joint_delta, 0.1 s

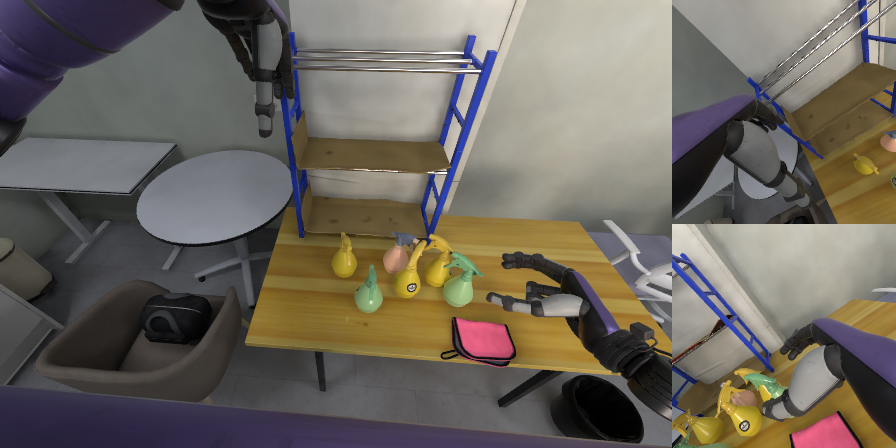R joints -33 57 1 125 -16 -11 141, 604 -425 941, 51 78 -37, 84 -54 1, 123, tips 27 7 218, 41 156 219, 11 156 219, -17 70 116, -37 68 104. L joints 93 33 -60 109 64 -107 64, 741 189 1346, 0 0 -100, -100 0 0, 168, tips 26 18 216, 37 -182 218, 7 -183 219, -22 -184 213, -49 -181 180. Torso joints 556. Camera 121 6 1596, 71 6 -70, 8 -100 0

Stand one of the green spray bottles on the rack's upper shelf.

R535479460488495483484489t500506500i500496500m500496500r500501499l501500500 L500500500500501500500500
